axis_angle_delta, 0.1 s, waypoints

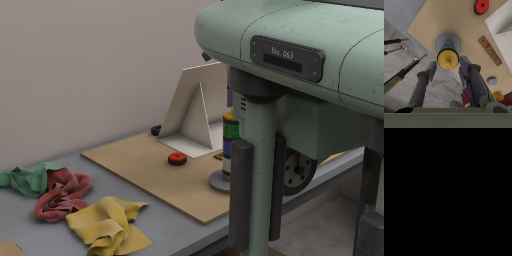R 555 -134 234, 0 0 -100, 85 -53 0, 51. Base. Camera -424 534 613, 82 -45 -35, -49 -87 -2

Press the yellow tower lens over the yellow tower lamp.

position: -1.7 -4.5 -3.0; rotation: 0.07 0.34 0.94 0.4; gripper: 7.0
base: 0.0 0.0 0.0
